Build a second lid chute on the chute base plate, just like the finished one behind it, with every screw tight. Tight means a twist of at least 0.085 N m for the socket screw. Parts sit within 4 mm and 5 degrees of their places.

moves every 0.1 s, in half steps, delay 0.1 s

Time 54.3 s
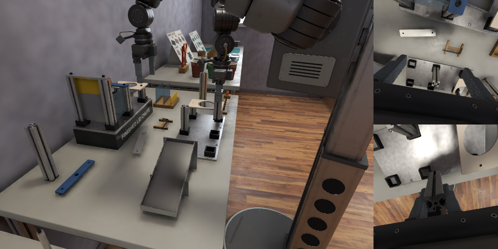C528 R532587461500600500526500597030e537489517 L460563463500600500524500597110e473475405

R490542463
R495524485499498502500e495536490
R499510497e499520502
Re501508503
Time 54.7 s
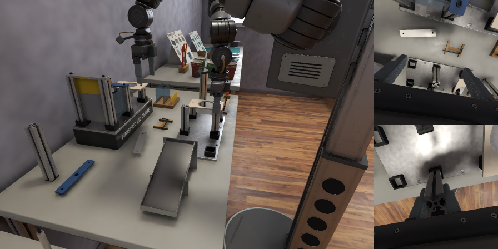C528 R530594454500600500524500597030e533498508 L460563462500600500524500597110e473475405

hold
hold
hold
R500508500
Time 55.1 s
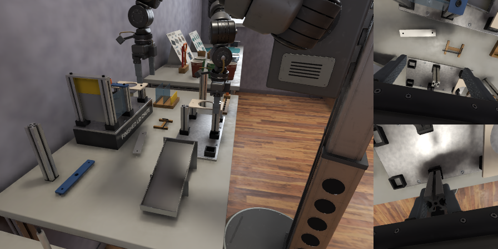C528 R530594454500600500524500597030e533499509 L460563463500600500524500597110e473475405

R500518500501500503500
R500522500
R500522500
R500520500
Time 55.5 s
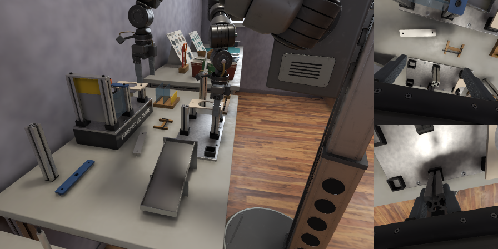C528 R530598454499600500524500597030e533501508 L460563463500600500524500597110e473475405

R500518500
R500516500
R500514500
R500508500
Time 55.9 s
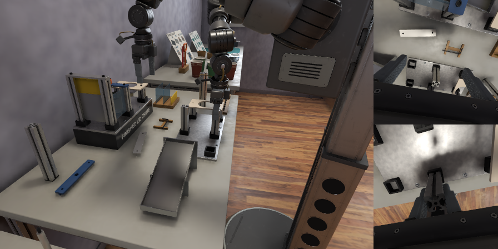C528 R530602454499600500524500597030e533504508 L460563463500600500524500597110e473475405

hold
hold
R500502500500500500528
hold
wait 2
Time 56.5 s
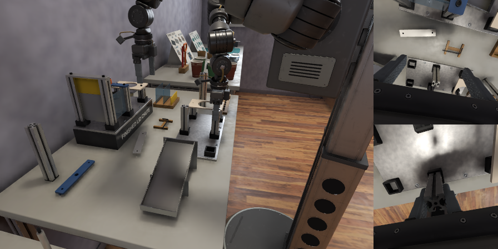C528 R530602454499600500524500597032e533505508 L460563463500600500524500597110e473475405

hold
hold
R500490500
R500470500
